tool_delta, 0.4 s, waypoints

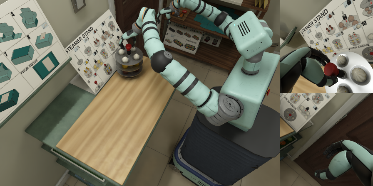R 156 769 1113, 0 100 0, -88 0 47, 43, tips 13 12 104, 20 67 105, 5 68 106. L -55 739 852, 1 100 0, 98 -1 20, 38, tips 13 -14 104, 20 -65 105, 5 -65 105. Base. Camera 1795, 1 81 59, 100 -1 0

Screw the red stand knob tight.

R500500500500500500501t500500500i500500500m500499500 L501501499501500454490t500492499i500505501m500503500 B500500500
